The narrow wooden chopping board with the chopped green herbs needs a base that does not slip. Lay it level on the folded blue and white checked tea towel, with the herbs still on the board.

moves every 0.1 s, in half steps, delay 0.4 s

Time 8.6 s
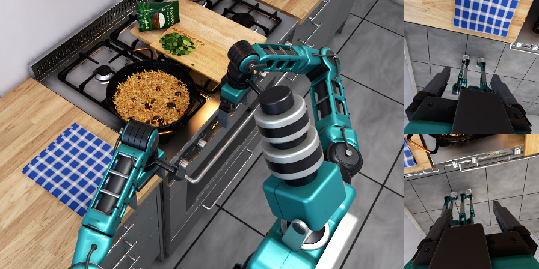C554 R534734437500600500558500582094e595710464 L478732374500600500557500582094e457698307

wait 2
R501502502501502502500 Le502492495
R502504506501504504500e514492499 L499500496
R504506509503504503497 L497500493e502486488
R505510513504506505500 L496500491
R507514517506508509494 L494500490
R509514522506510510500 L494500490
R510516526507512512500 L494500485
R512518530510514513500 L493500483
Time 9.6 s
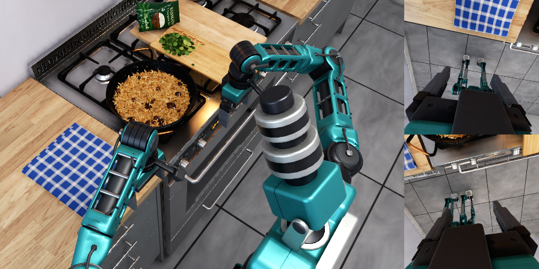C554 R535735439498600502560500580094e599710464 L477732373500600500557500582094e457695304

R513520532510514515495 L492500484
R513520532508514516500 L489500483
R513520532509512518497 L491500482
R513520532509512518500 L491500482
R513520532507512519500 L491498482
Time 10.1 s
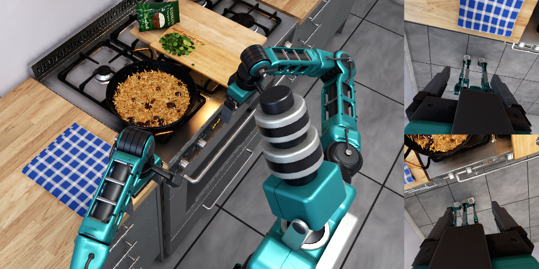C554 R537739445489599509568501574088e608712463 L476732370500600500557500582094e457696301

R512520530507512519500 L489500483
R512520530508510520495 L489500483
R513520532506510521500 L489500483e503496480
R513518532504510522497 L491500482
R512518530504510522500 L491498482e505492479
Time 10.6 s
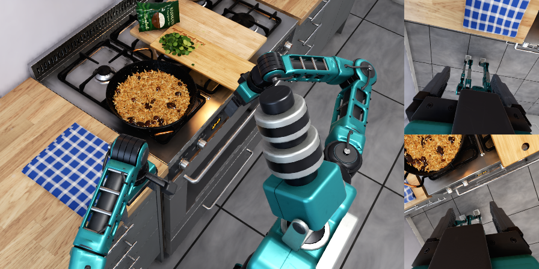C554 R541745455473594520576508564080e626716458 L473732365500600500557500582094e456697295

R509518529503510523497 L491498482
R510518530501510525500 L491500482
R512518530501508525500 L491500482
R514518529501508525500e544504459 L491500482
R514518529500510526495 L491500482
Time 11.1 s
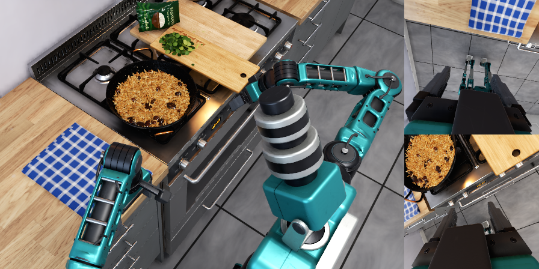C554 R544750463457585528579521557069e642717448 L470732360500600500557500582094e457696289

R512518530498510527500 L491500482
R511518528498508527497 L491500482
R511516528497508529500 L490502480
R514514529495510530500 L490500480
R513514527493510531500 L489500483
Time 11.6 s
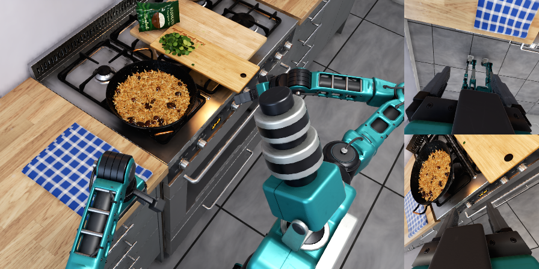C554 R547755471440573533576540550064e653717437 L467732355500600500557500582094e457698284

R511516528493510531495 L489500483
R512516530493510531500 L491500482
R514516529491510532497 L491500482
R514516529489512532500 L491500482
R514514531489512532500e486462519 L491500482
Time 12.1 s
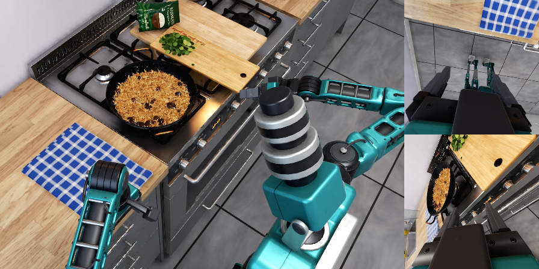C554 R551760479425555536566563542057e659717430 L465732350500600500557500582094e458699279

R514514531488512530497 L490500485
R514516529487510531500 L489502483
R513516532487512533500 L491502482
R514516531485514534500 L491498482
R514514531485514534495 L491500482
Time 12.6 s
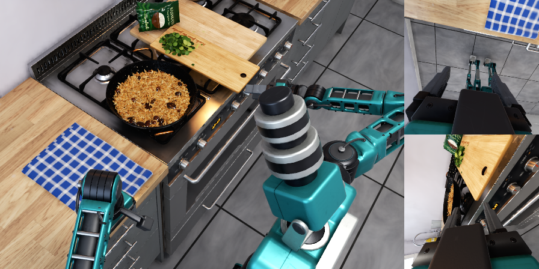C554 R554764487415534541547583529050e657711432 L462732345500600500557500582094e459700275

R516514530487514531500 L492500484
R515514526487514527500 L492500486
R513512523488512524500 L495500487
R512510519490510519497 L496500489
R510508515493508516507 L496500491
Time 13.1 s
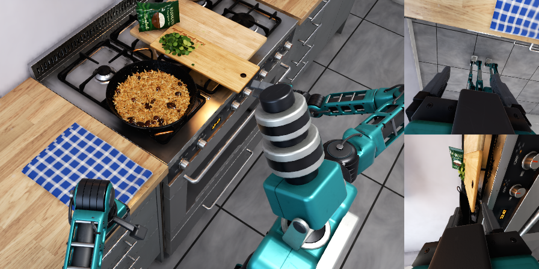C554 R558769496413513548521597512045e652714438 L459732340500600500557500582094e460701270

R506506510494506511500 L498500494
R503504507496504506500 L499500496
R501502504497502503500
hold
hold
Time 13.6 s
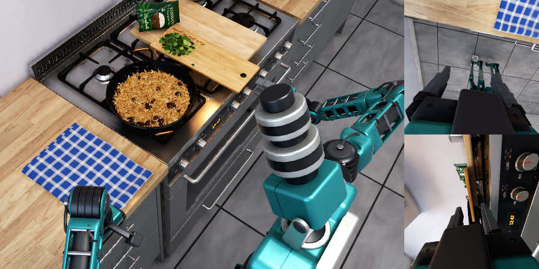C554 R562772501417501555502600502042e648717443 L458732337500600500557500582094e461702268

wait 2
R496500501
R493500503500500500496
R486498508
R482498514500500500494
R475498518
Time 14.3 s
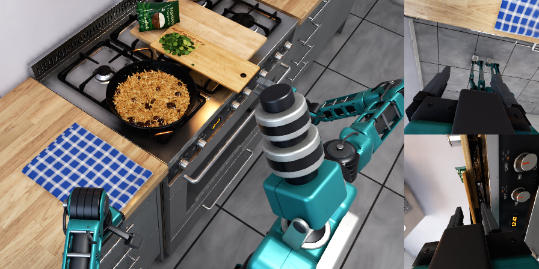C554 R562772502417500556500600500042e647717443 L458732337500600500557500582094e461702267

R471498520500500500497
R468498521
R468498523500500500496
R469498521
R471500520
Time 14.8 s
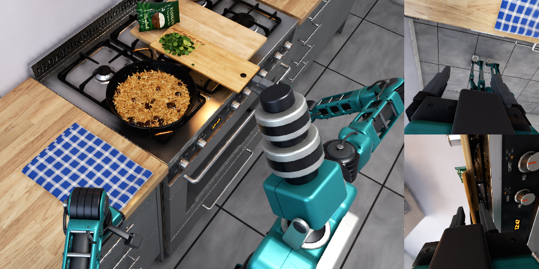C554 R557772505417500556500600500031e644718447 L458732337500600500557500582094e461702268

R475500518
R478500515500500500497
R485500510500500500507
R491500506
R497500503
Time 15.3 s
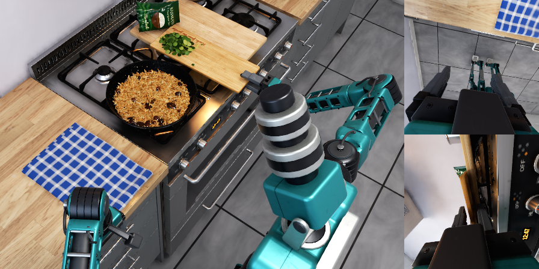C554 R548771511417500556500600500027e637720451 L458732337500600500557500582094e461702268

hold
R500500500
hold
hold
hold
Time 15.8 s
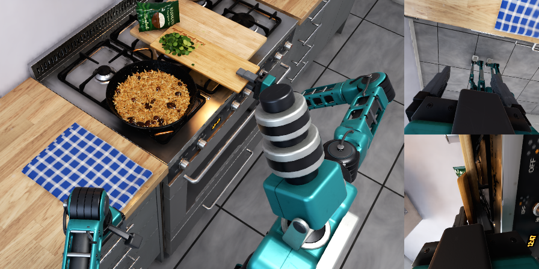C554 R546771513417500556500600500024e635721453 L458732337500600500557500582094e461702268

R500500500500500500494
hold
hold
hold
R500500500500500500495
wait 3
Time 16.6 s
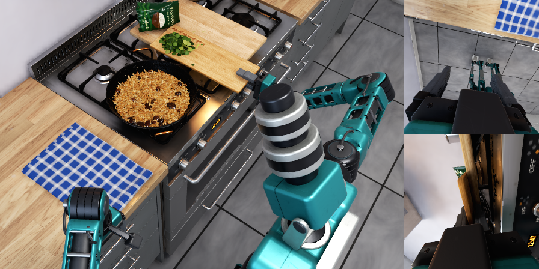C554 R545771513417500556500600500018e635721453 L458732337500600500557500582094e461702268

R500500500500500500496
hold
R500500500500500500496
hold
R500500500500500500490
hold
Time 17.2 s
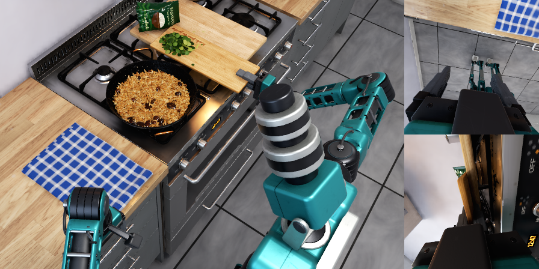C554 R545771513417500556500600500013e635721453 L458732337500600500557500582094e461702268

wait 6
R502500499
R503498497
R507498495
R508496493
R510494492
R512494491501500502500
R513492490
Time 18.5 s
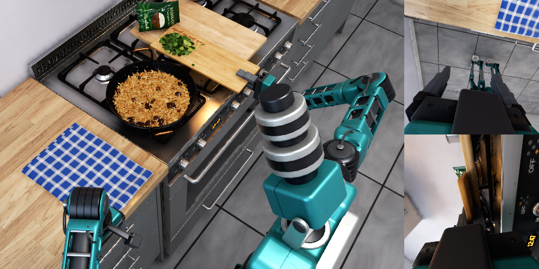C554 R546771513417500556500600500013e636720452 L458732337500600500557500582094e461702268

R513490489
R513488489
R511486489504500505500
R508484493
R505482496505500507500
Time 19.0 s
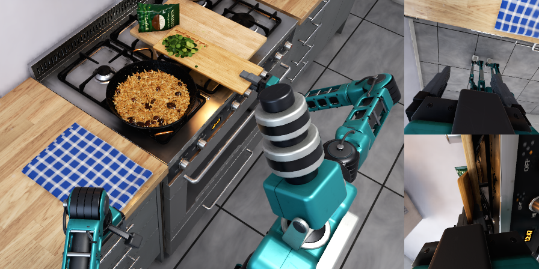C554 R549770510417501556501600499013e639720450 L458732337500600500557500582094e461702268

R503480497
R503480497
R503482497504500505500
R502486499
R500488500
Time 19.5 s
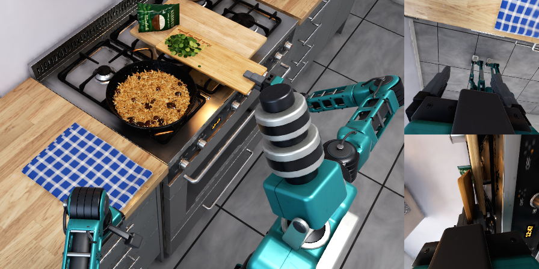C554 R551767508417499556499600500013e642718448 L458732337500600500557500582094e461702268

hold
hold
R502496499502500506500
hold
R499496498
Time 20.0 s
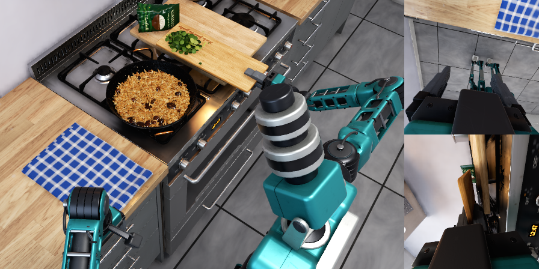C554 R552764508417499556499600501013e644717446 L458732337500600500557500582094e461702268

hold
R499494498
R500490500
R499484498
R499480498
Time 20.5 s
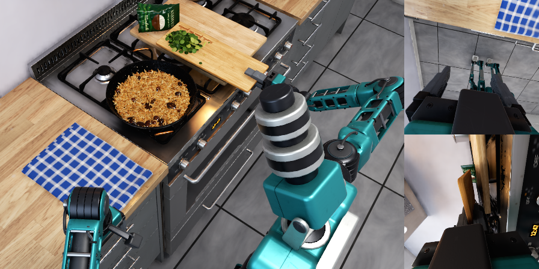C554 R552764508417498556498600501013e644717446 L458732337500600500557500582094e461702268

R499474496
R496470495
R494468491e516502485
R490468487
R486468480
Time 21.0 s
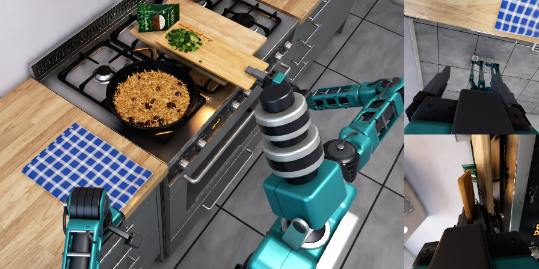C554 R551760507417498556498600501013e646717444 L458732337500600500557500582094e461702268

R479470474504500505500
R471476464
R463476456 L500500500
R459482452
R457488452
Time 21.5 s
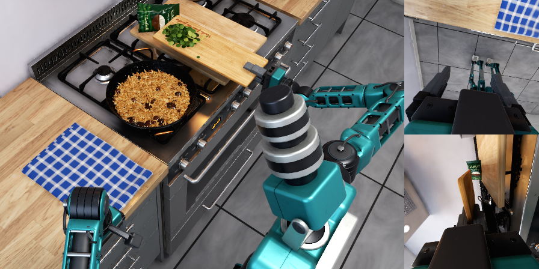C554 R548753503418498557498600501013e649717441 L458732337500600500557500582094e461703268

R456492453
R456494453
R456494453
R454494454503498501500
R454496454
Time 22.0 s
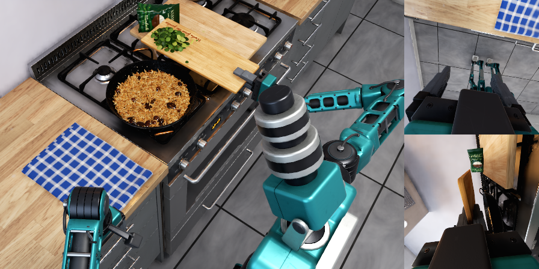C554 R538749492418498557498600501013e648717443 L458732337500600500557500582094e461703268

R454496454501498504500
R456494453e453506529
R457494452
R459496452
R457498452e442510527
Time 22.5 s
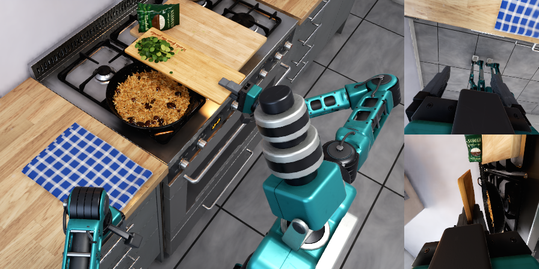C554 R525749478418499557499600501013e637720451 L458732337500600500557500582094e461703268

R459496452
R460494449
R463498450
R463496450e428512518
R462498448
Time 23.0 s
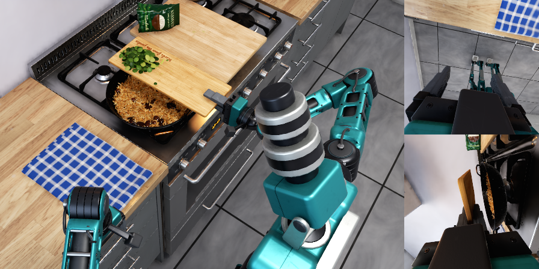C554 R513749466418498557499600501013e622722459 L458732337500600500557500582094e461701267

R460494447503500503500
R460494447
R460496447
R460498449
R460496449501498504500
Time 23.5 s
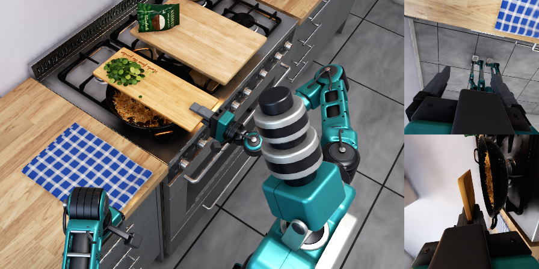C554 R503749452418499558499600501013e602726464 L458732337500600500557500582094e461703268

R463496450
R465498449
R469500448
R469498443
R468500442
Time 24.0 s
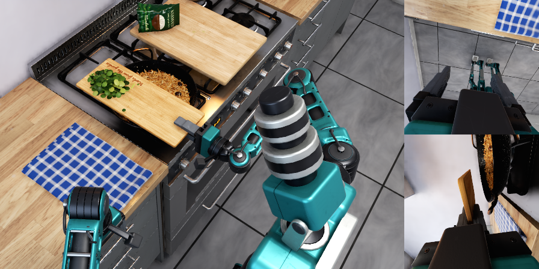C554 R492749437418499558499600500013e581731462 L458732337500600500557500582094e461703268

R470500441
R471500443
R472500445
R472500446
R472500446501500504500e446504455
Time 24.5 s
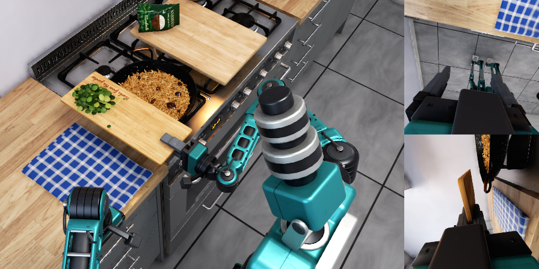C554 R483749422418499558499600500013e562736455 L458732337500600500557500582094e461703268

R471506443
R470512441503500501500
R471518443
R474520446
R479524452
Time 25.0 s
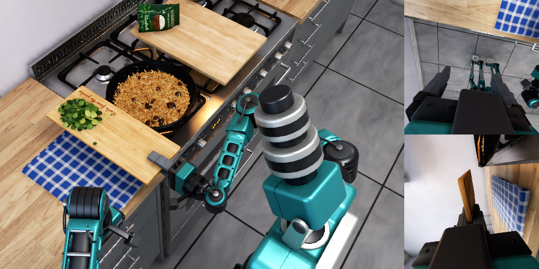C554 R475750407419499558499600500013e547740443 L458732337500600500557500582094e461702268

R482526460
R484532470
R486536475
R491536482
R496532489
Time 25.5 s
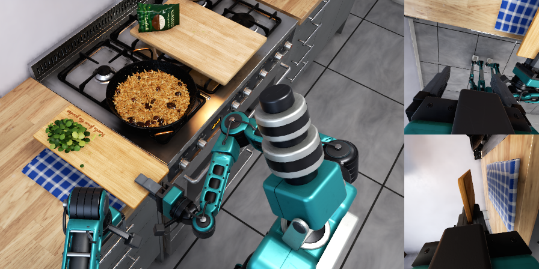C554 R468757393419500558500600500013e537745430 L458732337500600500557500582094e461702268

R500528496
R502522499
R500518500
R499516498
R499510498501502504500
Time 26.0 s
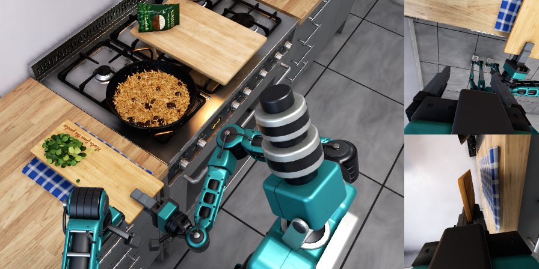C554 R466767389418500558500600500013e537751424 L458732337500600500557500582094e461702268

R501504497
hold
hold
hold
hold
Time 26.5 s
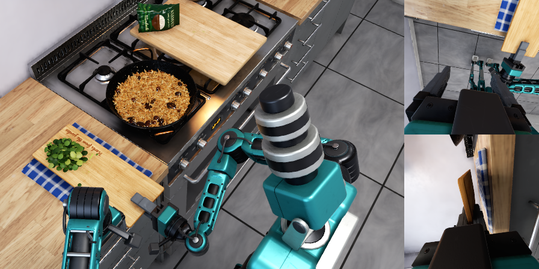C554 R466771389419500559500600500013e537753423 L458732337500600500557500582094e461702268

hold
R500496500
hold
R500496500
hold
R500496500
hold
R500500500
R502502499
R502506499
R500508500
R498508501
R497508499
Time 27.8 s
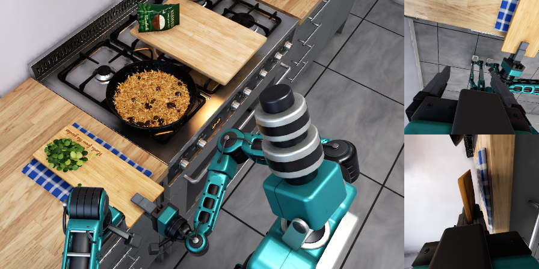C554 R466772389419500559500600500013e537753423 L458732337500600500557500582094e461702268

R499508498
R502510499503498501500
R500510500
R500510500
R502508499
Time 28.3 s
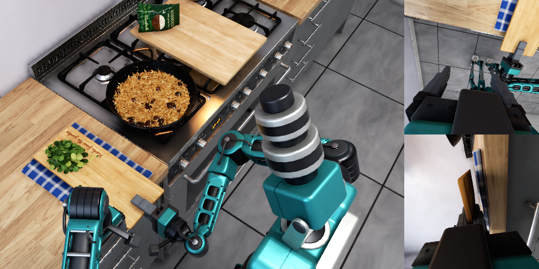C554 R466774389419500559500600500013e537754422 L458732337500600500557500582094e461702268

R502508499
R501506502
R500504500
R500502500
R500500500
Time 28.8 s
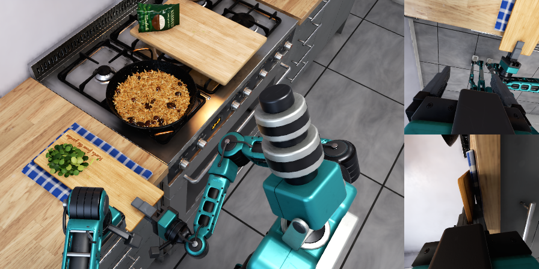C554 R466777388418501558501600500013e538755422 L458732337500600500557500582094e461702268

R500500500
R500502500
hold
R500500500
R500502500
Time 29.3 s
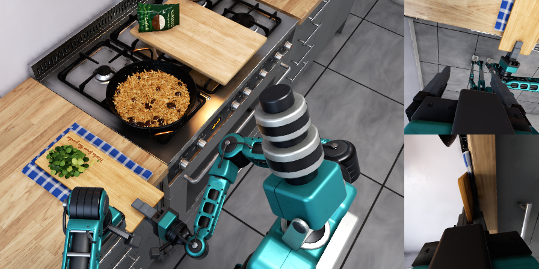C554 R466779389418501558501600500013e538756421 L458732337500600500557500582094e461702268

hold
R500502500
R500502500501500502500
R502502499
R502502499
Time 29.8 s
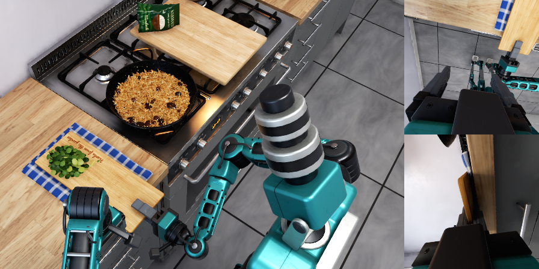C554 R466780389418500558500600500013e538756421 L458732337500600500557500582094e461702268

R500504500
R499504498
R502498499501500502500
hold
R500498500
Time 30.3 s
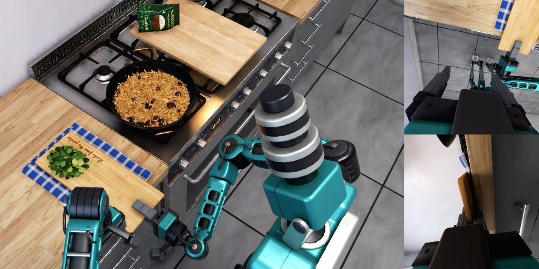C554 R466781389418500558500600500013e538757421 L458732337500600500557500582094e461702268

hold
hold
hold
R500498500501500502505
hold
R500500500497500499514
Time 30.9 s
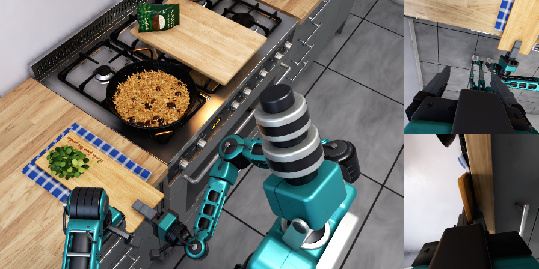C554 R466781388418500558500600500013e538757421 L458732337500600500557500582094e461702268

hold
R500500500500500500497
hold
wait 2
R500500500500500500507
hold
